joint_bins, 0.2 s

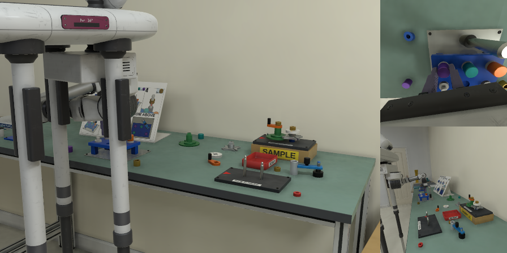R joints -117 83 80 120 91 102 152, 461 354 83, 0 0 -100, 42 -91 0, 27. Torso joints 638. Base. Camera -621 -1086 500, 73 65 -21, 67 -75 1

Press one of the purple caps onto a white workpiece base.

128 128 129 128 128 128 128 106 128 128 128 128
